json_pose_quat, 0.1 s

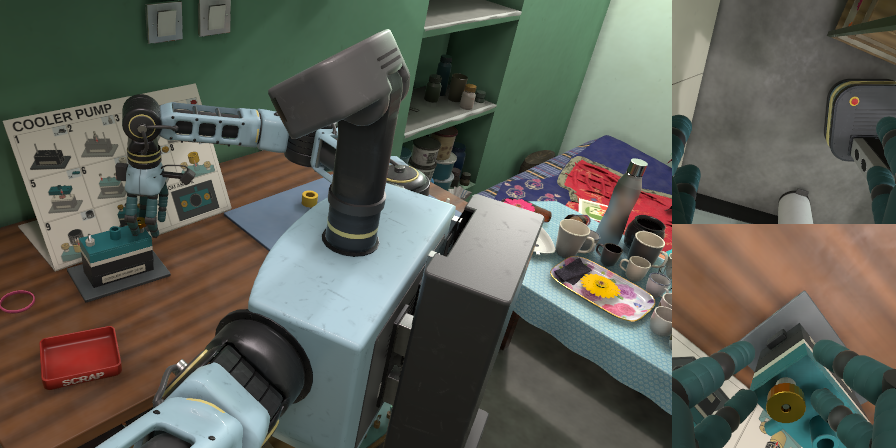R 549 -206 113, 0 -1 -100, -43 90 -1, 36, tips 18 -26 131, 19 26 131, -19 26 131, -19 -27 131. L 337 471 221, 0 0 -100, 0 -100 0, 112, tips 19 66 131, 19 -66 131, -19 -66 131, -19 66 131. Base. Camera -160 576 811, 32 -78 -55, -89 -44 11
{"right": {"position": [0.549, -0.206, 0.113], "rotation": [0.002, -0.219, 0.976, -0.003], "gripper": 0.036, "thumb": [0.018, -0.026, 0.131], "index": [0.019, 0.026, 0.131], "middle": [-0.019, 0.026, 0.131], "ring": [-0.019, -0.027, 0.131]}, "left": {"position": [0.337, 0.471, 0.221], "rotation": [0.001, 1.000, 0.000, -0.001], "gripper": 0.112, "thumb": [0.019, 0.066, 0.131], "index": [0.019, -0.066, 0.131], "middle": [-0.019, -0.066, 0.131], "ring": [-0.019, 0.066, 0.131]}, "base": [0.000, 0.000, 0.000]}

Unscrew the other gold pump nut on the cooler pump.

{"right": {"position": [0.546, -0.197, 0.113], "rotation": [-0.001, 0.027, 1.000, -0.003]}, "left": {"position": [0.338, 0.472, 0.221]}}
